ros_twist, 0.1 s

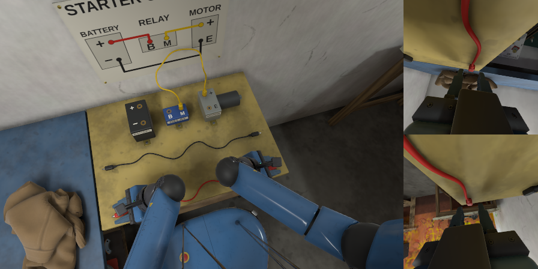R 286 -244 33, 0 -77 -64, 100 0 0, 35. L 295 256 33, 3 77 -64, -100 3 0, 35. Base. Camera 174 52 767, 36 -14 -92, -31 -95 2

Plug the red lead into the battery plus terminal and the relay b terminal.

right_twist: {linear: {x: -0.005, y: 0.004, z: -0.039}, angular: {x: 0.00, y: 0.00, z: 0.00}}
right_gripper: {position: 0.035}
left_twist: {linear: {x: 0.001, y: 0.000, z: -0.033}, angular: {x: 0.00, y: 0.00, z: 0.00}}
left_gripper: {position: 0.035}
cmd_vel: {linear: {x: 0.000, y: 0.000}, angular: {z: 0.00}}
